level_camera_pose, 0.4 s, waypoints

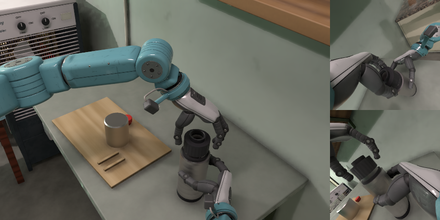R 95 568 508, -64 17 75, 76 -1 65, 64, tips 15 9 124, 20 88 126, 5 88 125. L 93 483 510, -1 100 0, -100 -1 4, 71, tips 15 -4 124, 22 -89 125, 4 -90 125. Camera 673, 2 61 79, 100 -4 0
R524642377436517575576499565064t500500500i500500500m500500500 L523621378499600500400499504071t500500500i500500500m500500500

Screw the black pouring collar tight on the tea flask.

R524642377436517575576499565050t503537492i500476497m500486498 L524620378499600500410499456071
